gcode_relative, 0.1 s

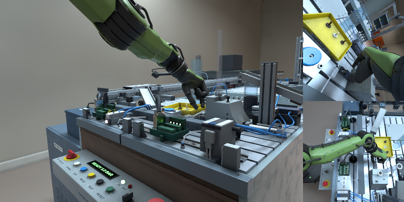R 451 -618 842, -30 -29 -91, 70 -71 -1, 14, tips 15 26 124, 15 67 125, 6 43 74, -10 40 66. Camera -303 -473 980, 99 4 -15, 4 -100 -3

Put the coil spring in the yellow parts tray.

G91 G1 X0.0 Y0.0 Z-0.9 A0.0 B0.0 C0.0 S14.7
